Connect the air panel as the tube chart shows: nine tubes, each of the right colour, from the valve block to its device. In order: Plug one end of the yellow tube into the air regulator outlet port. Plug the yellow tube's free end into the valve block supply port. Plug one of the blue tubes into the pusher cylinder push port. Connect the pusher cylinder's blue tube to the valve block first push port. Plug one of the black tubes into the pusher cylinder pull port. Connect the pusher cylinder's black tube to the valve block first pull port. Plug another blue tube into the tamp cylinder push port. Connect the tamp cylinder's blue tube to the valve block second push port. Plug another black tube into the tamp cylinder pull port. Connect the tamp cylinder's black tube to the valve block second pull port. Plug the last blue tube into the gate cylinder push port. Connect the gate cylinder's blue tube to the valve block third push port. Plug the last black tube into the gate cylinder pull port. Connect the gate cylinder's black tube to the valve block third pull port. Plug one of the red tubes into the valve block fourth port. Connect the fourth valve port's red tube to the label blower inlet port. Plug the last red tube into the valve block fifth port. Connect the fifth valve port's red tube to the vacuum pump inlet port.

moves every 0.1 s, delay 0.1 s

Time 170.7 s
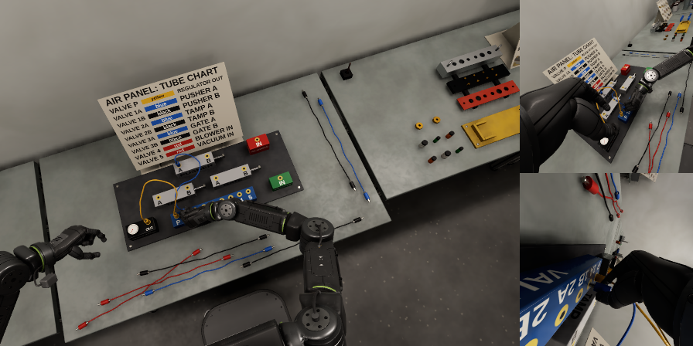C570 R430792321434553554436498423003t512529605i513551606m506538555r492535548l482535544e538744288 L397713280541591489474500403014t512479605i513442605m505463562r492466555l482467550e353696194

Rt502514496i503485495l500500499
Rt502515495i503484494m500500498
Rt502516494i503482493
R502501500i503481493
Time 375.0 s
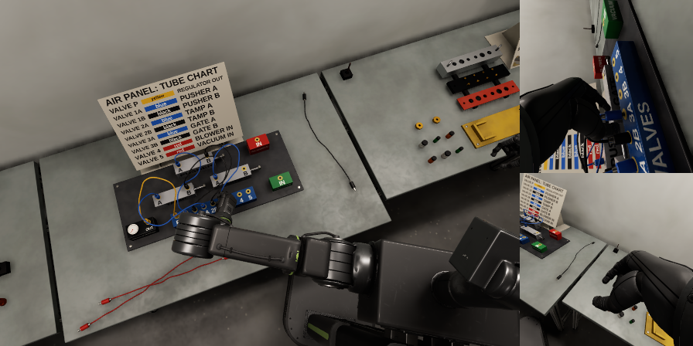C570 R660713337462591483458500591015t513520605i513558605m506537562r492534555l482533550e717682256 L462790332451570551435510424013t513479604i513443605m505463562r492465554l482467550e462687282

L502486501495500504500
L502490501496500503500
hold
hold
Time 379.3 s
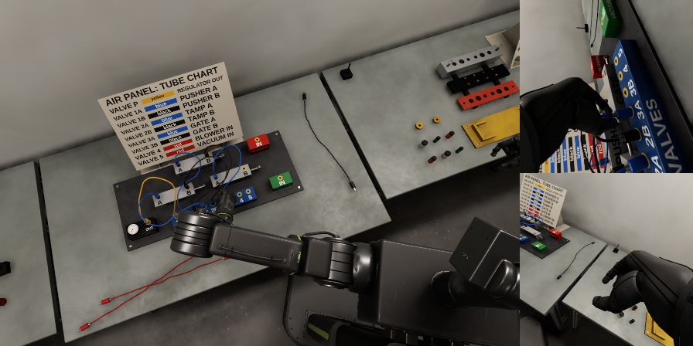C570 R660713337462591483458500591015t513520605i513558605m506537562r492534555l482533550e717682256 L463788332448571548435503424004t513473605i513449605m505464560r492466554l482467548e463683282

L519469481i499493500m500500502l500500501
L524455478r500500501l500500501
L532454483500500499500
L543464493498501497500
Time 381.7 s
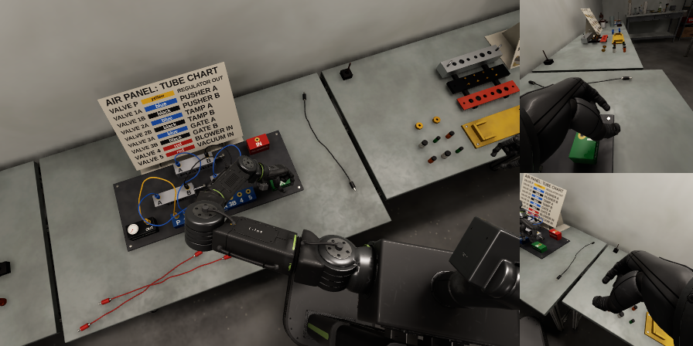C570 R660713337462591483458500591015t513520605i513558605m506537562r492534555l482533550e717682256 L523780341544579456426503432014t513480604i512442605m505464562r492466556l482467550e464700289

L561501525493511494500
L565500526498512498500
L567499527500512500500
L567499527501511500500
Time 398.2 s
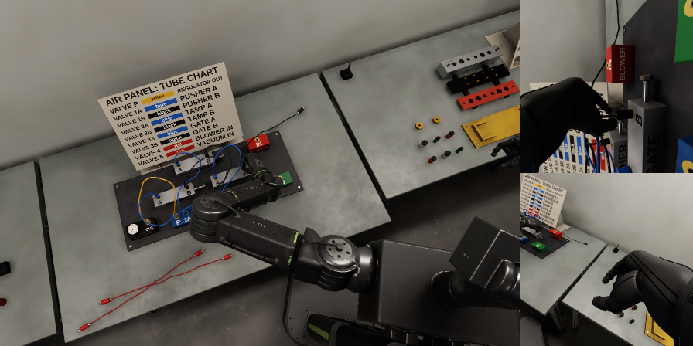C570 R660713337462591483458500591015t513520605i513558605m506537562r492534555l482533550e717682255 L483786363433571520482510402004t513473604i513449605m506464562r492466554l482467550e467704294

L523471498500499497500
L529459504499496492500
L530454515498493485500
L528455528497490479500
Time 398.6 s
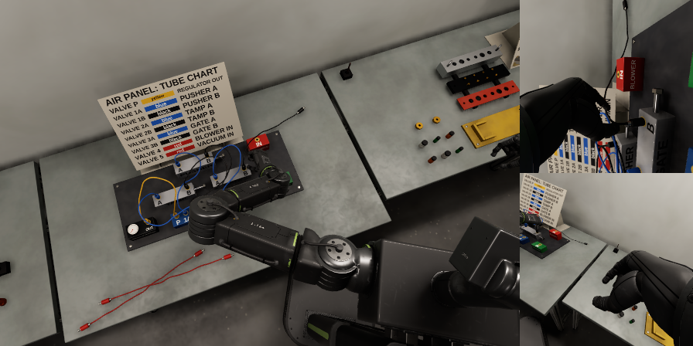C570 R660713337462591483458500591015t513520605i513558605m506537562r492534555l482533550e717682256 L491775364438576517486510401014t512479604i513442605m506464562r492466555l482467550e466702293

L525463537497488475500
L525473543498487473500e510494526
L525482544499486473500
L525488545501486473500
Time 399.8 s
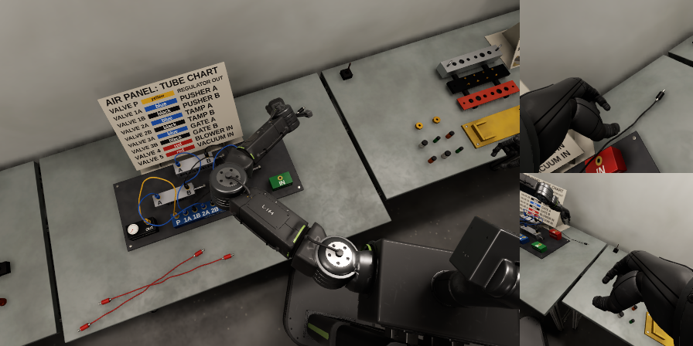C570 R660713337462591483458500591015t513520605i513558605m506537562r492534555l482533550e717682255 L519765406520597514540505408014t512480604i513442605m506464562r492466555l482467550e479705316

L519531532513485475500e522526518
L517541528514485476500
L514548523515486477500
L513551518515487480500
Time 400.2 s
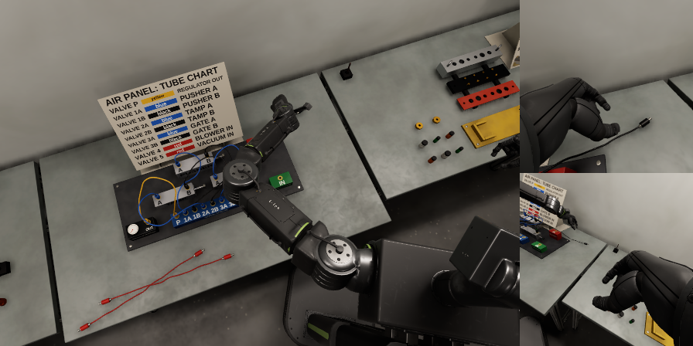C570 R660713337462591483458500591015t513520605i513558605m506537562r492534555l482533550e717682255 L526777417542584533556504417014t512480604i513442605m506464562r492466555l482467550e487714321

L511550513513489483500
L509546509510491488500
L507536505507494492500
L504522501
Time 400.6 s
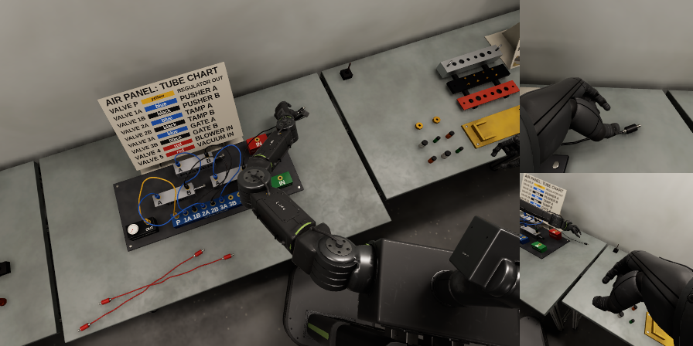C570 R660713337462591483458500591015t513520605i513558605m506537562r492534555l482533550e717682255 L530791422551572547565503424014t512480604i513442605m506464562r492466555l482467550e496729321

hold
hold
hold
hold
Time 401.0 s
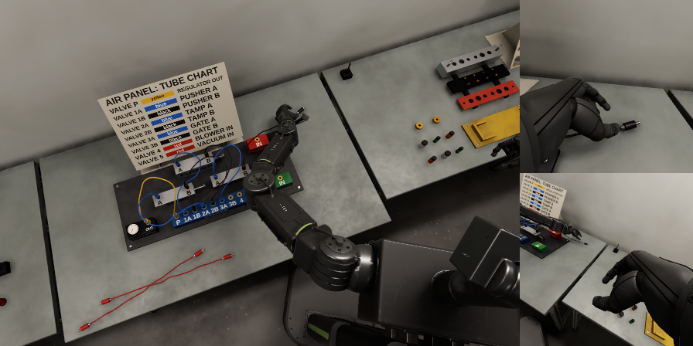C570 R660713337462591483458500591015t513520605i513558605m506537562r492534555l482533550e717682255 L530794422552570549566503425014t512480604i513442605m506464562r492466555l482467550e497732320

hold
L507505506
L515510514
L521515520
L521518520
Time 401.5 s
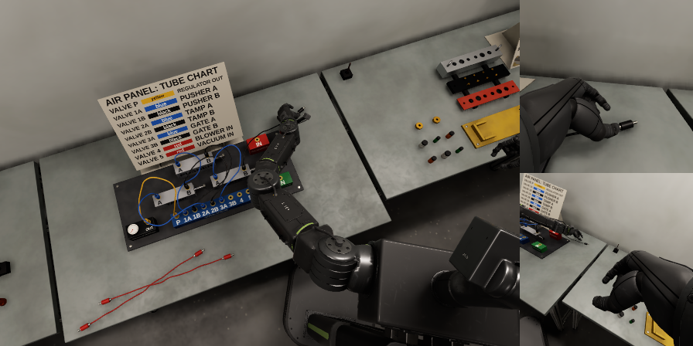C570 R660713336462591483458500591015t513520605i513558605m506537562r492534555l482533550e717682255 L533796425552570549566503425014t512480604i513442605m506464562r492466555l482467550e501733322

L516520514500499501500
L510521508
L505518503
L501515500
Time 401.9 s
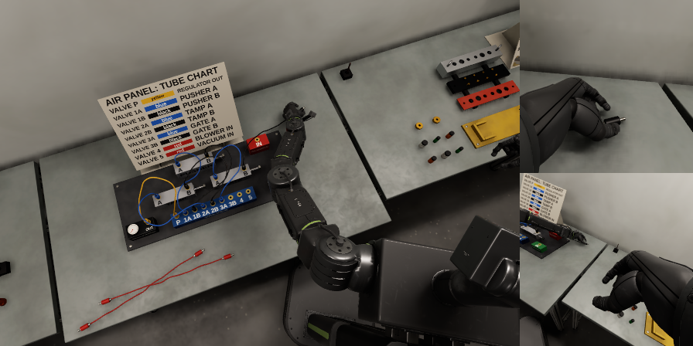C570 R660713337462591483458500591015t513520605i513558605m506537562r492534555l482533550e717682255 L538803430551571549566504425014t512480604i513442605m506464562r492466555l482467550e515737326

L500509498
hold
hold
Lt498499500i500502500
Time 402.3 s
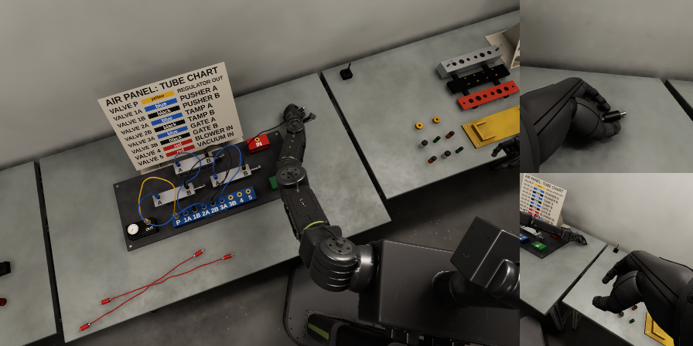C570 R660713336462591483458500591015t513520605i513558605m506537562r492534555l482533550e717682255 L538806430551571549567504426013t514479604i513442605m506464562r492466555l482467550e522739327

Lt498497500i500504500
hold
Lt498497500i500504500
Lt498497500i500504500
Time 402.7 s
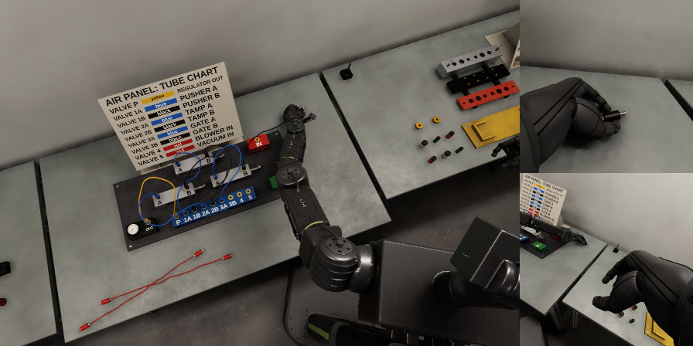C570 R660713336462591483458500591015t513520605i513558605m506537562r492534555l482533550e717682255 L538806430551571549567504426010t515477604i513445605m506464562r492466555l482467550e522739327

Lt498497500i500504500
Lt497496500i500505500
Li500505500
Lt497496500i500505500
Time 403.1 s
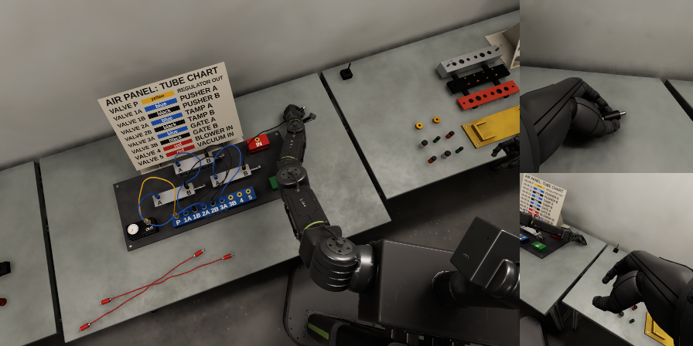C570 R660713336462591483458500591015t513520605i513558605m506537562r492534555l482533550e717682255 L538806430551571549567504426006t515475605i513449606m506464562r492466555l482467550e522739327

Lt498497499i501505499
L499501498499500500500t499490497i502511496m500500498r500500499l500500499
Lt499484495i503517494m500500497r500500497l500500498
L499501499t499483494i502517493l501500498
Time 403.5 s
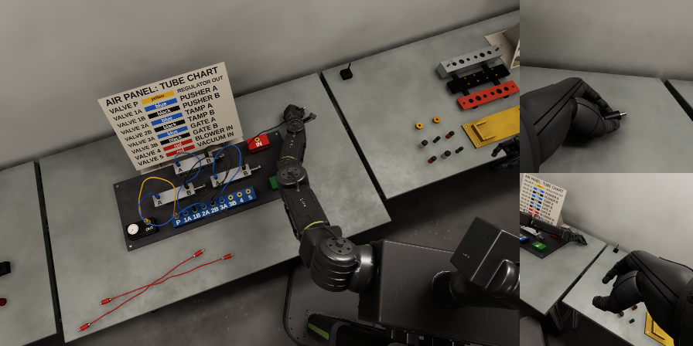C570 R660713336462591483458500591015t513520605i513558605m506537562r492534555l482533550e717682255 L538806430551571549567503426004t515474605i514452605m506464561r492466554l482467549e522739327

Lt499483495m500500497l501500498
L499502499i503515494m500500497r499500498l501500498
Lr499500498l500500498
hold
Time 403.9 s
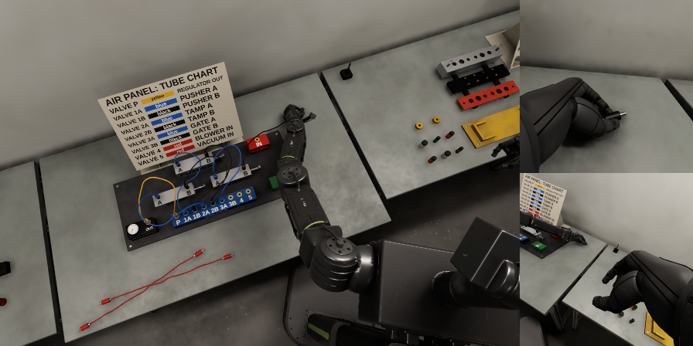C570 R660713336462591483458500591015t513520605i513558605m506537562r492534555l482533550e717682255 L538806430551571549567503426004t515474605i513452605m506463558r492466552l483467547e522739328

Lm500500497r500500498l500500498
hold
L500501499
Lm500499498r500499498l500499499
hold
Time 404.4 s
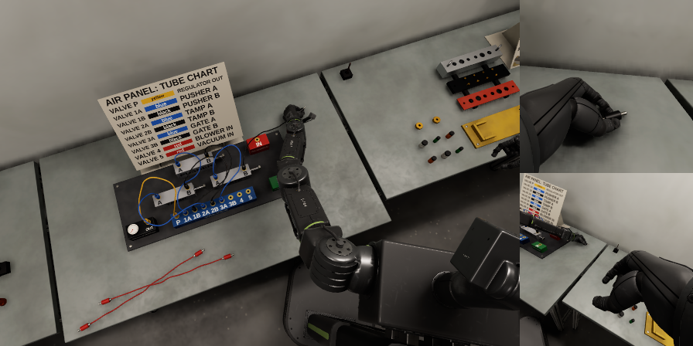C570 R660713336462591483458500591015t513520605i513558605m506537562r492534555l482533550e717682256 L538806430551571549567503426003t516474605i514452606m506463554r492466549l482467545e522739328

hold
L498487496
L496472492r500499499l500499499e454485494
L491455484498500503500e434471492
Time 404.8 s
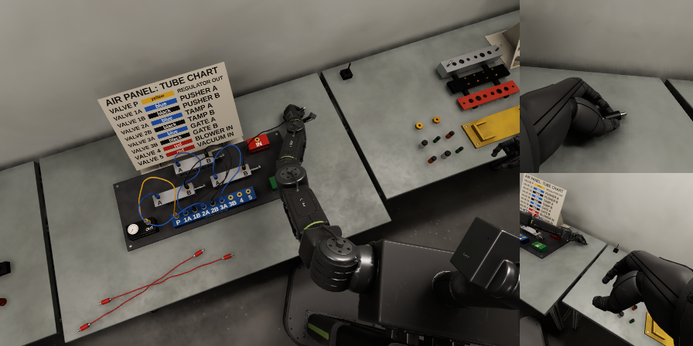C570 R660713337461591483458500591015t513520605i513558605m506537562r492534555l482533550e717682255 L538803430550571549567504426004t514474605i514452606m506462553r492465548l482466544e516737327

L486447474494501506500
L481444465490505510500
L479445461488509513500
L477447460487513515500
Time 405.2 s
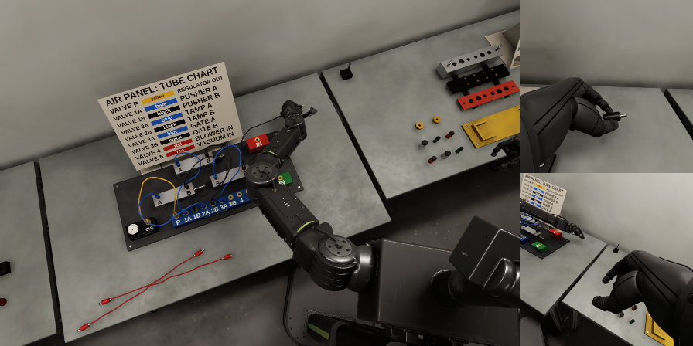C570 R660713336462591483458500591015t513520605i513558605m506537562r492534555l482533550e717683255 L532785421544579542564504423004t512474605i514452606m506462553r492465547l482465543e494723323

L476448460486515516500
L475450458486516517500
L473453456486517518500
L471460451487518519500e469464471
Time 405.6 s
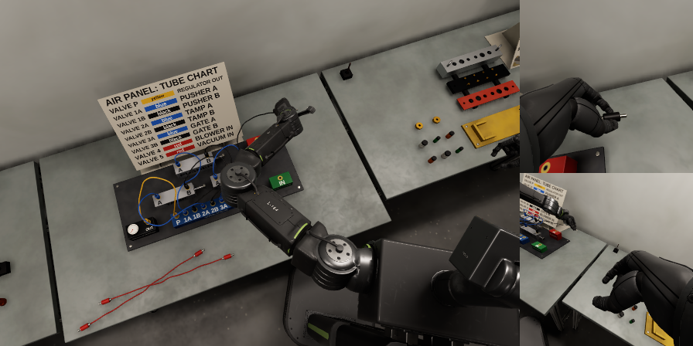C570 R660713337462591483458500591015t513520605i513558605m506537562r492534555l482533550e717683255 L524769407533592523550504413004t512474605i514452606m506462553r492465547l482465543e480709316

L469466448488519521500
L468475445489519522500
L467482443490519523500
L466486442491519523500
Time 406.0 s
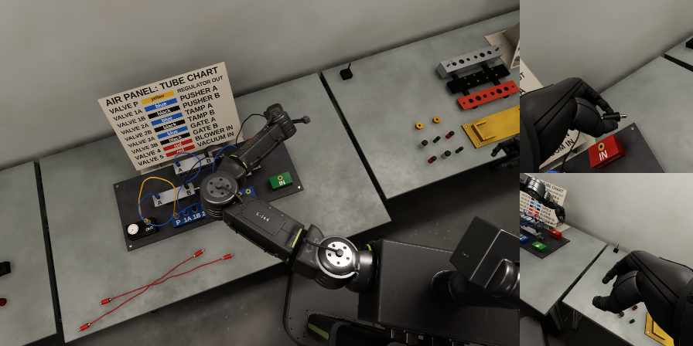C570 R660713337462591483458500591015t513520605i513558605m506537562r492534555l482533550e717682255 L513759390512599508530504405004t512474605i514452606m506462553r492465547l482465543e470700304

L466488441492520524500
L466488440494520525500
L466489440496520525500
L466490440497519525500
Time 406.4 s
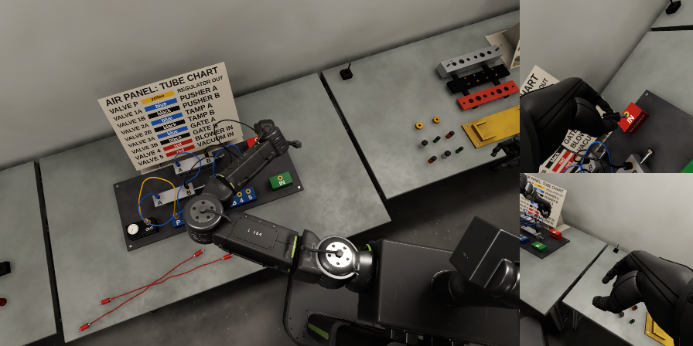C570 R660713337462591483458500591015t513520605i513558605m506537562r492534555l482533550e717682255 L500756371485599502507503400004t512474605i514452606m506462553r492465547l482465543e463695287

L465492440498519524500e489488437
L464497440499518524500
L463503441501518523500
L461513443502517522500
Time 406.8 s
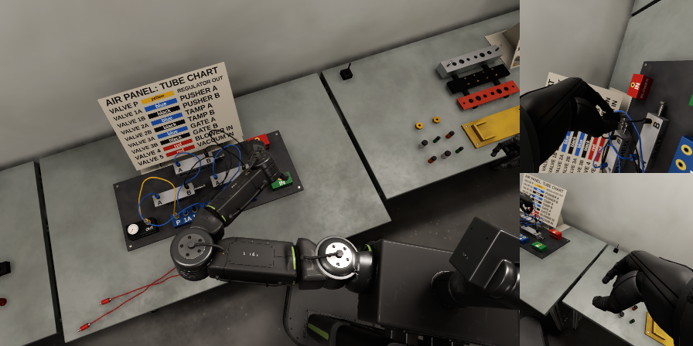C570 R660713337462591483458500591015t513520605i513558605m506537562r492534555l482533550e717682256 L489754354462592507488502401004t512474605i514452606m506462553r492465547l482465543e461692271

L461522447503517521500e508486440
L463534454504516519500t503487497i501511496m500500499r500499499
L468543462504515518500t503491498i500508498r500499500
L478552475504513515500m500500501
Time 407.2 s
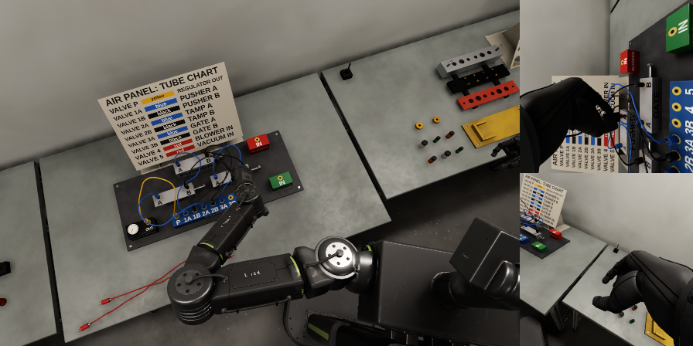C570 R660713336462591483458500591015t513520605i513558605m506537562r492534555l482533550e717682256 L475761338444580520468501405004t512474605i514452606m506462553r492464547l482465543e463687251

L488555488503511512500i501508497r500500501l500500501
L496551499502507507500t501490497i502511496e495526522
L499545503t500488496i502512495e493515537
L500535503t500486496i502513495m500500499l500500499e494507540
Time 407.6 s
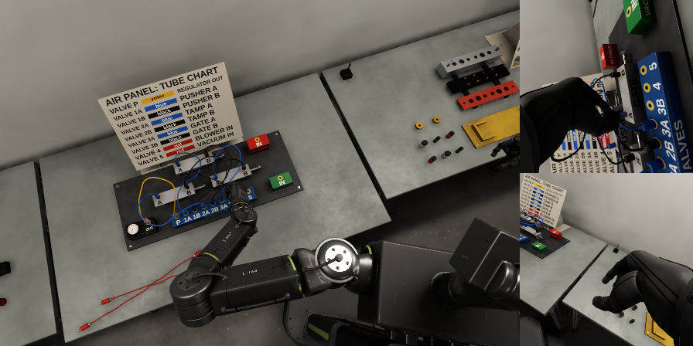C570 R660713337462591483458500591015t513520605i513558605m506537562r492534555l482533550e717682256 L470780335436571530457500410004t513474605i514452606m506462554r492464548l481465544e462696253

L501527501t501485495i502514494r500500499e495501536
L501516500500500500500t502483494i503515494e498502525
Lt501485495i502514495
Lt501490497i501509497
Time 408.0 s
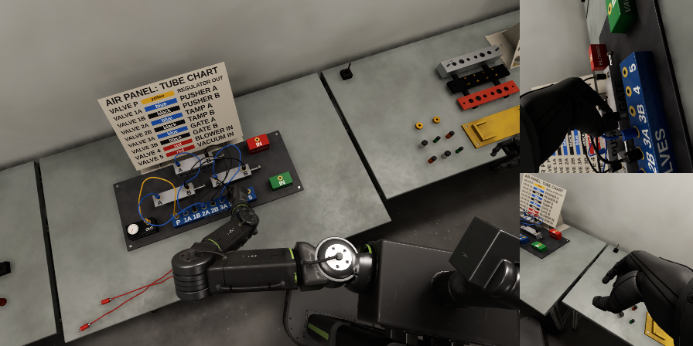C570 R660713337462591483458500591015t513520605i513558605m506537562r492534555l482533550e717682256 L471787335436571530457500410004t513474605i515452606m506462553r492464547l481465543e461697262

Lt501491498i500508498
Lm500500501r500500501l501500501
hold
Li501510497
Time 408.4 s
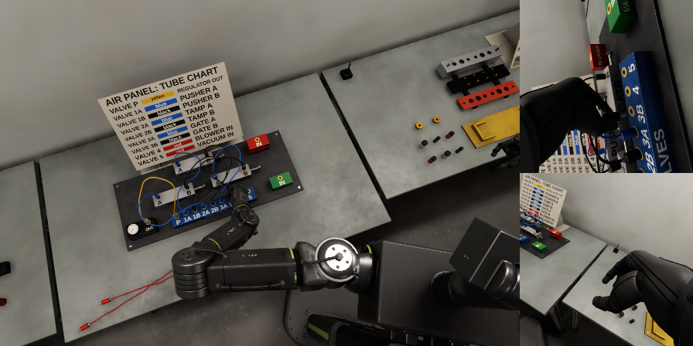C570 R660713337462591483458500591015t513520605i513558605m506537562r492534555l482533550e717682256 L471788335436571530457500410004t512474605i513451606m506462554r492464548l482465543e461697263

L500501498503500499500
L501504498508500498500e499500508
L501506498510500497500e499500513
L501506499e499499517
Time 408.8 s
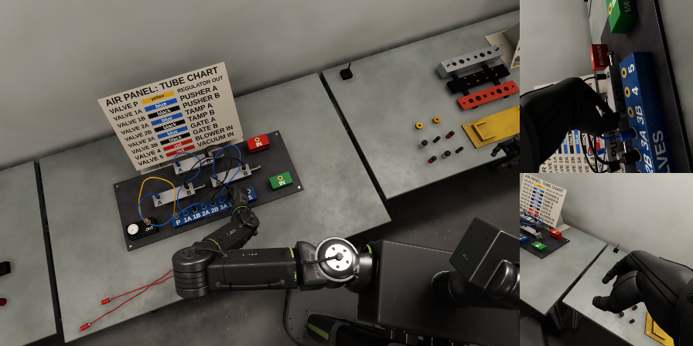C570 R660713337462591483458500591015t513520605i513558605m506537562r492534555l482533550e717682256 L471788335437570533457505410005t512474605i513452606m506462554r492464548l482465544e461697263

L500506499e500501514
L500505499e500500513
L500505499e500500512
L500504499e500499512
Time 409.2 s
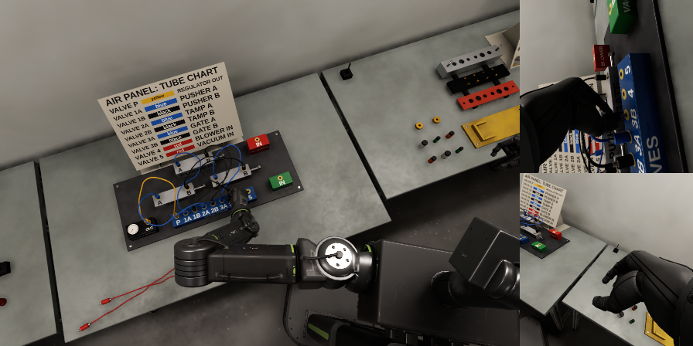C570 R660713337462591483458500591015t513520605i513558605m506537562r492534555l482533550e717682256 L471791335438570536457509410005t512474605i513452606m506462554r492464548l482465544e461697269

L501503499
hold
L500501499t502489497i502510496m500500501
Lt502487497i502512496
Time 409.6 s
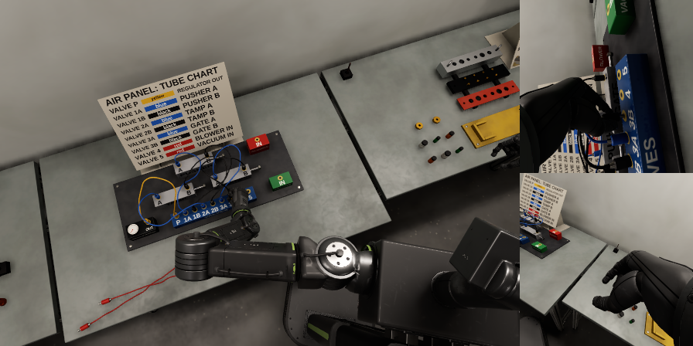C570 R660713337462591483458500591015t513520605i513558605m506537562r492534555l482533550e717682256 L471791335438570536457509410004t512474605i513451606m506462554r492464548l482465544e461697271

Lt502486496i502513495m500500499
Lt502484495i502515494r499500499l500500499
Lt503483495i503517494
Lt503482494i503518493
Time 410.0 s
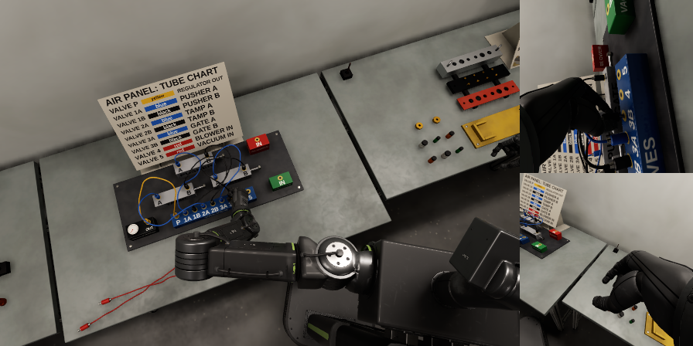C570 R660713337462591483458500591015t513520605i513558605m506537562r492534555l482533550e717682256 L471791335438570536457509410004t511473605i513452606m506462553r491464547l482465543e461697272

hold
L499501499
Lt503482494
L499502499e500500507
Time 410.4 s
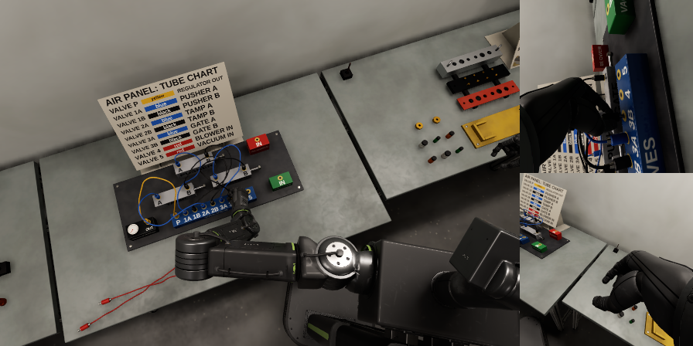C570 R660713337462591483458500591015t513520605i513558605m506537562r492534555l482533550e717682256 L471792335438570536457509410003t511473605i513452606m506462553r491464547l482465543e461697272

hold
hold
hold
hold
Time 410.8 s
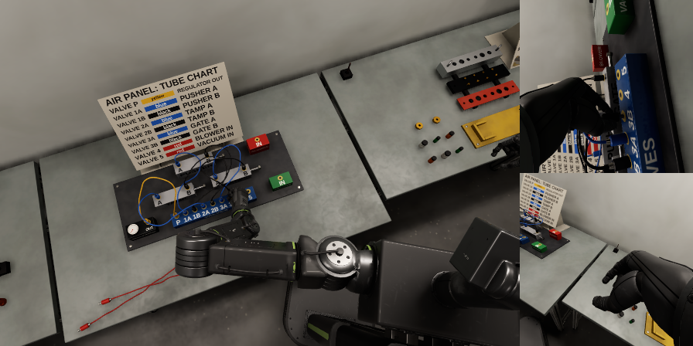C570 R660713337462591483458500591015t513520605i513558605m506537562r492534555l482533550e717682256 L471792335438570536457509410003t510473605i513452606m506462553r491464547l482465543e461697273

hold
hold
hold
hold
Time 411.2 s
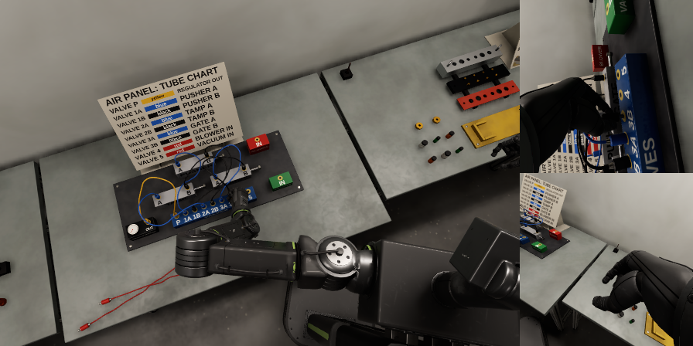C570 R660713337462591483458500591015t513520605i513558605m506537562r492534555l482533550e717682256 L471792335438570537457509410003t510473605i513452606m506462553r491464547l482465543e461697273

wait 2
L499502498
L499503497
L499504497
L499505497e500501508
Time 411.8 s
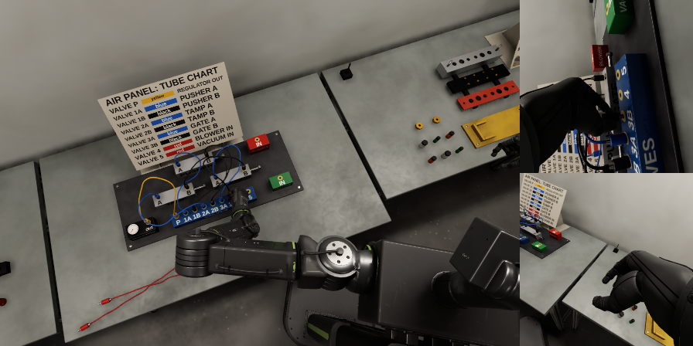C570 R660713337462591483458500591015t513520605i513558605m506537562r492534555l482533550e717682256 L471792335438570537457509410003t510473605i513451606m506462553r491464547l482465543e461697273

Le500500509
L499503498
hold
hold
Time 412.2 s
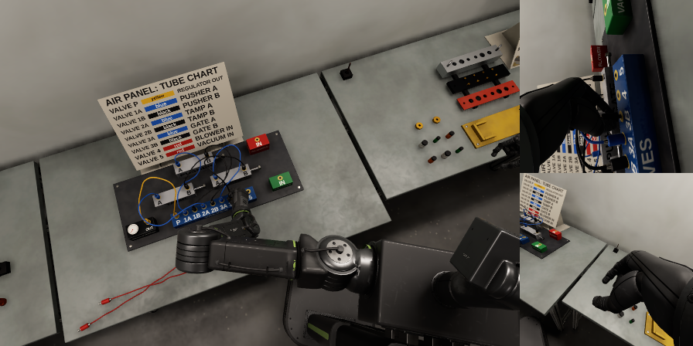C570 R660713337462591483458500591015t513520605i513558605m506537562r492534555l482533550e717682256 L471793335438570537457510410003t510473605i513451606m506462553r491464547l482465543e461697275

hold
L499501499
L499500499
Lt504488496i502512495m500500502r500500501l500500501
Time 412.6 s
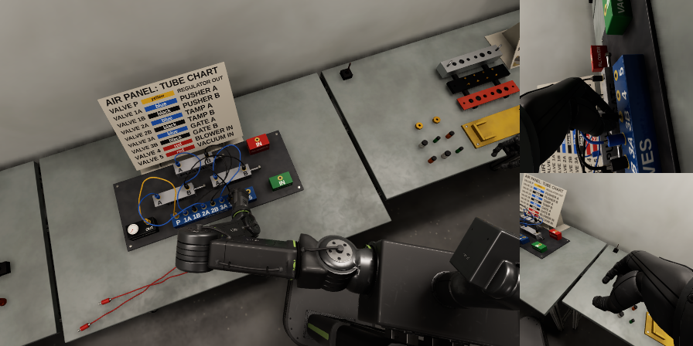C570 R660713337462591483458500591015t513520605i513558605m506537562r492534555l482533550e717682256 L471793335438570537457509410003t510473605i513451606m506462553r491464547l482465543e461697276

Lt503498499i500501498m500502504r501502503l501501505
Lt503504500i500493499m499501508r500502507l500501504
L499500499t502505500i499492499l501501506
Lt502505500i499492500r500500504l500501504
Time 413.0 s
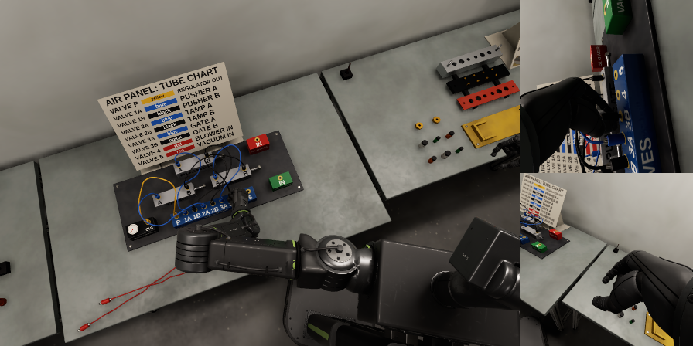C570 R660713337462591483458500591015t513520605i513558605m506537562r492534555l482533550e717682256 L471793335438570536457509410006t512475605i513448605m505464559r492466552l482466547e461697275

Li500496500m500500502r500500502
Lt500501500i500499500r500500502
L500499499i500501500m500500501r500500501
L500494499
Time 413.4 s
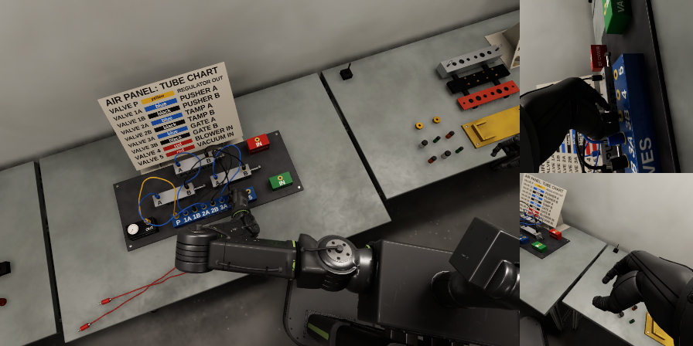C570 R660713337462591483458500591015t513520605i513558605m506537562r492534555l482533550e717682256 L471793335438570536457509410013t513478605i513443605m505464562r491466555l482467550e461697275

L500488500
L500483500
L500483500e499489488
Re500497499 L499488499e500491493
